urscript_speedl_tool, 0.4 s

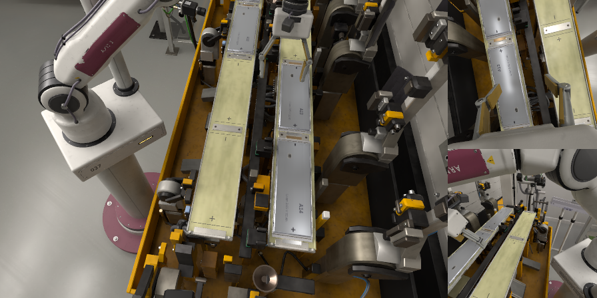R 180 621 643, -4 94 -32, -99 0 14, 108. Camera 1014, 1 85 52, 100 -1 0

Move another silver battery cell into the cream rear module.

speedl(in_tool([-0.001, 0.002, 0.001, 0.00, 0.00, 0.00]), a=5)
rq_move(64)
